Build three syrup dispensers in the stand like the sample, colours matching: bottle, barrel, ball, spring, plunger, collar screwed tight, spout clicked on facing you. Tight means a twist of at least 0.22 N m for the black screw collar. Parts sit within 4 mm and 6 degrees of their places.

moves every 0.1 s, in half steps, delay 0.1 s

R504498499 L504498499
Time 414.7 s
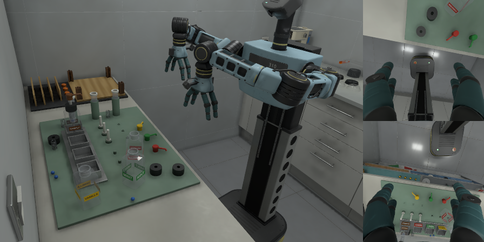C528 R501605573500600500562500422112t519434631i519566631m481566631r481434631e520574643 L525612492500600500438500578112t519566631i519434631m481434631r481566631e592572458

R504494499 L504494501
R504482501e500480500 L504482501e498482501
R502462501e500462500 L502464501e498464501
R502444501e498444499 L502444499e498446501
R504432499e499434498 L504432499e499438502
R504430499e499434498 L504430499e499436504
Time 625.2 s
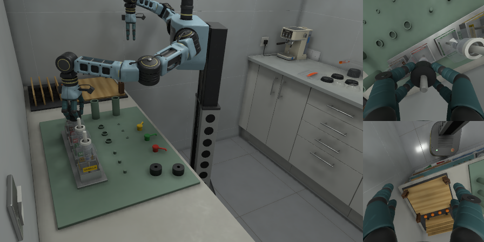C528 R426592697500600500514500401112t519434631i519566631m481566631r481434631e477561749 L397634507500600500478500402029t518522631i519477631m481477631r481523631e474583511

L503500500498650501500i502511497m502512497r502487496
L503500500500650500500i502511497m502512496r502487496
L503500500500650500500i502511497m502512496r502487496
L502500499500650500500i502511497m502512496r502487496
L502500499500650500500i502511497m502512497r502487496
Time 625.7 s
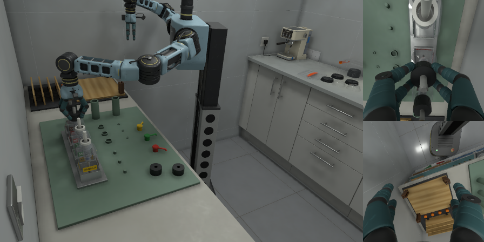C528 R426592697500600500514500401112t519434631i519566631m481566631r481434631e477561749 L397634507500600500405500470029t518522631i519477631m481477631r481523631e474582511

L503500500500650500500i502511497m502512497r502487496
L503500500500650500500i502511497m502512497r502487496
L503500500500650500500t500494498i502511497m502512497r502487496
L503500500500650500500i502511497m502512496r502487496
L503502500500650500500i502511497m502512496r502487496
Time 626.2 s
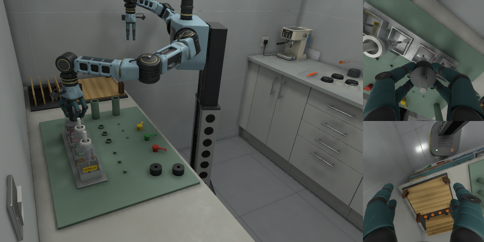C528 R426592697500600500514500401112t519434631i519566631m481566631r481434631e477561749 L397634507500600500426500568029t519522630i519477631m481477631r481523631e474581511

L502502499500650500500i502511497m502512496r502487496
L503502497500650500500i502511497m502512497r502487496
L503502497500650500500i502511497m502511497r502487496
L503500497500650500500i502511497m502511497r502487496
L502500499500650500500i502511497m502511497r502487496
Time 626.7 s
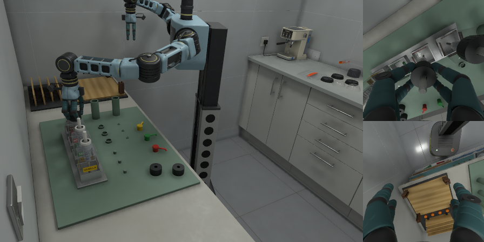C528 R426592697500600500514500401112t519434631i519566631m481566631r481434631e477561749 L397634507500600500511500599029t519522630i519477631m481477631r481523631e474580511

L503500500500650500500i502511497m502511497r502487496
L503500500500650500500i502511497m502512497r502487496
L503500500500634500500i502511497m502512497r502487496
L502500499500590500500i502511497m502512497r502487496
L502500499500548500500i502511497m502512497r502487496
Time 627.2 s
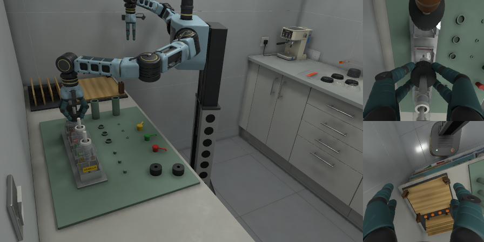C528 R426592697500600500514500401112t519434631i519566631m481566631r481434631e477561749 L397634507500600500594500535029t519522630i519477631m481477631r481523631e474579510

Li502511497m502512496r502487496
Li502511497m502512496r502487496
Li502511497m502512496r502487496
L503500500500496500500t499495499i501510498m501510498r501489497
L503500500500462500500t500498500i501504499m501504499r501495499
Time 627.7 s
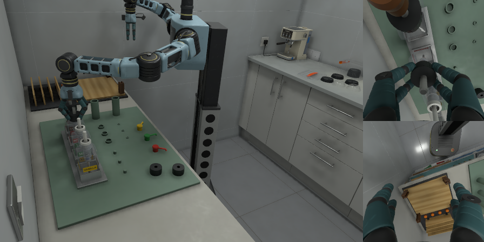C528 R426592697500600500514500401112t519434631i519566631m481566631r481434631e477561749 L397634507500600500598500522029t519522630i519477631m481477631r481523631e474579510

L503500500500418500500t500501500i500499500m500499500r500501500
L503500500500380500500t500503500i500497500m500498500r500503500
L503500500500362500500t500504500i500496500m500497500r500504500
L503500500500354500500
L503500500500352500500
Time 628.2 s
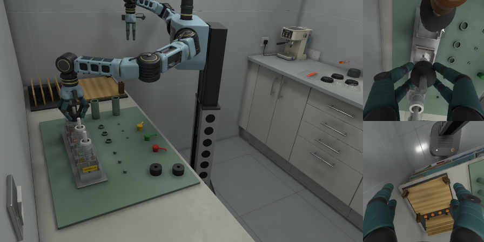C528 R426592697500600500514500401112t519434631i519566631m481566631r481434631e477561749 L397634507500600500565500576036t519526631i519474631m481474631r481526631e474580510

L503500500500352500500m500498500
L503498500500352500500t500501500
L503498500500352500500r500501500
L503498500500352500500i500499500
L503500500500352500500
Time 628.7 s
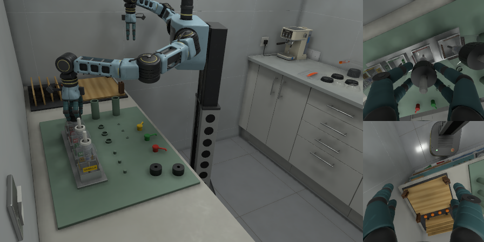C528 R426592697500600500514500401112t519434631i519566631m481566631r481434631e477561749 L397634507500600500468500595039t519528631i519472631m481472631r481528631e474581511

L503498500500352500500t500501500
L503498500500350500500
L503498500500350500500
L501498502500352500500
L501500502500352500500
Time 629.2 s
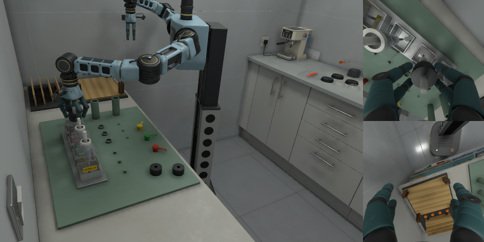C528 R426592697500600500514500401112t519434631i519566631m481566631r481434631e477561749 L397634507500600501402500520040t519528631i519472631m481472631r481528631e474582511

L503500500500352500500
L503500500500352500500
L503498500500352500500
L501498502500352500500
L501498502500352500500
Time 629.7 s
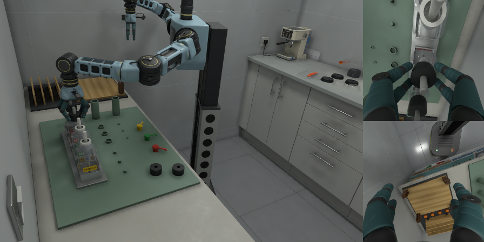C528 R426592697500600500514500401112t519434631i519566631m481566631r481434631e477561749 L397634507499600500432500426040t519528631i519472631m481472631r481528631e474583511

L503500500500352500500
L503500500500352500500
L503498500500352500500
L503498500500352500500
L503498500500352500500
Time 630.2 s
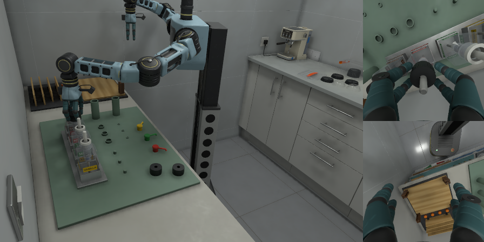C528 R426592697500600500514500401112t519434631i519566631m481566631r481434631e477561749 L397634507500600500518500402040t519528631i519472631m481472631r481528631e474584511

L501500502501352502500
L501500502501354502500
L503498500500388500500
L503498500500432500500
hold
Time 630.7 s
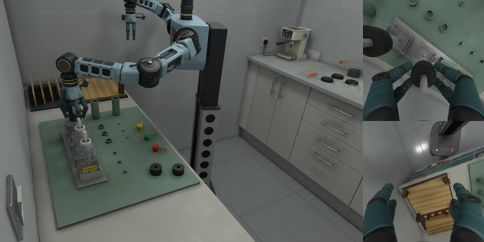C528 R426592697500600500514500401112t519434631i519566631m481566631r481434631e477561749 L397634507500600500592500462040t519528631i519472631m481472631r481528631e474586512

hold
hold
hold
L503500500500548500500t500491500i500509500m500510500r500491500
L503500500500594500500t500489500i500511500m500512500r500489500
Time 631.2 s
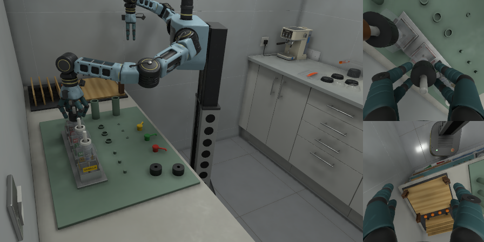C528 R426592697500600500514500401112t519434631i519566631m481566631r481434631e477561749 L397634507500600500596500473040t519528631i519472631m481472631r481528631e474586512

L503500500500630500500t500489500i500511500m500511500r500489500
L503500500500644500500t500500499i500502499m500503498r500499499
L503500500499648498500t500497498i500507497m500508496r500494497
L503500500499648498500t500494497i500513495m500513495r500489496
L503500500499648498500i500512496
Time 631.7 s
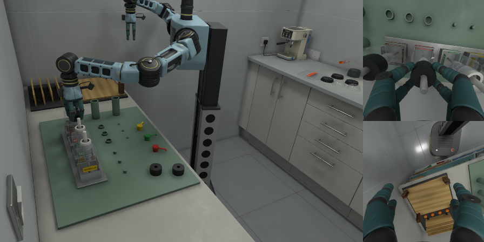C528 R426592697500600500514500401112t519434631i519566631m481566631r481434631e477561749 L397634507500600499539500408031t519524631i519476631m481477631r481523631e474584512

L503498500502650499500m500511497
L503498500502650499500
L503498500500650500500
L503498500500650500500
L503500500499650498500
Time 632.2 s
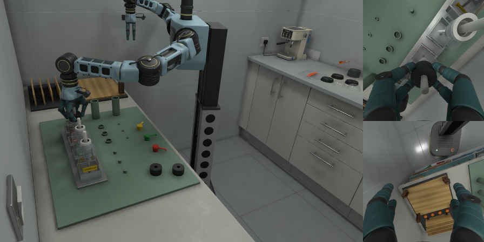C528 R426592697500600500514500401112t519434631i519566631m481566631r481434631e477561749 L397635507500600500441500419030t519523630i519477630m481478631r481523631e474583511

L503498500499650498500
L503498500500650500500
L503498500500648500500
L503500500500648500500
L503500500500650500500
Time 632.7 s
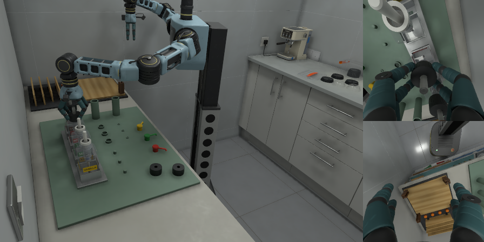C528 R426592697500600500514500401112t519434631i519566631m481566631r481434631e477561749 L397635507500600500401500510030t519523630i519477630m481478631r481523631e474582511

L503498500500650500500
L503498500500650500500
L503498500500650500500
L503498500500650500500
L503498500500650500500
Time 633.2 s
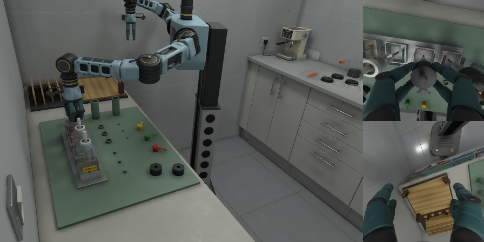C528 R426592697500600500514500401112t519434631i519566631m481566631r481434631e477561749 L397635507500600500459500591030t519523630i519477630m481478631r481523631e474581511

L503498500498648501500
L503500500498648501500
L503500500499650498500
L502498499499650498500
L500498500499650498500
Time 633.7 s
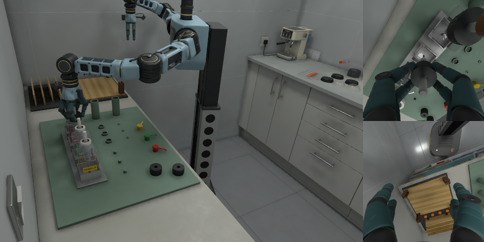C528 R426592697500600500514500401112t519434631i519566631m481566631r481434631e477561749 L397635507500600500558500582030t519523630i519477630m481478631r481523631e474580510

L503498500500642500500
L503498500500604500500
L503498500
hold
hold
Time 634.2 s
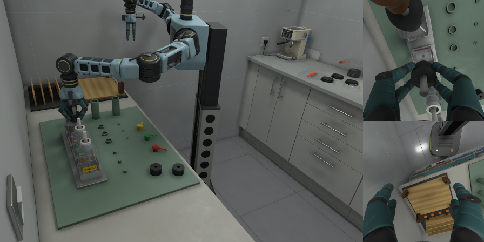C528 R426592697500600500514500401112t519434631i519566631m481566631r481434631e477561749 L397635507500600500598500520030t519523630i519477630m481478631r481523631e474580510

L501498502500502500500
hold
L503498500
hold
L503498500500476500500t499497500i501505499m501505499r501494499
L503498500500430500500t500501500i500501500m500501500r500501500
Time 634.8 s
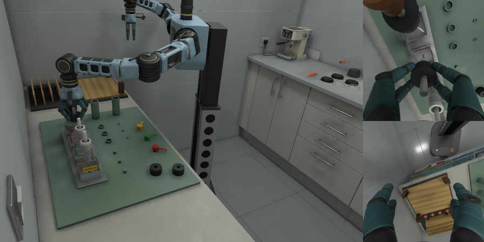C528 R426592697500600500514500401112t519434631i519566631m481566631r481434631e477561749 L397635507500600500598500519030t519523630i519477630m481478631r481523631e474580510

L503498500498390501500t500502500i500498500m500498500r500502500
L503498500498364501500t500503500i500496500m500496500r500504500
L503498500498356501500
L503498500500352503500m500498500r500502500
L503500500501350502500
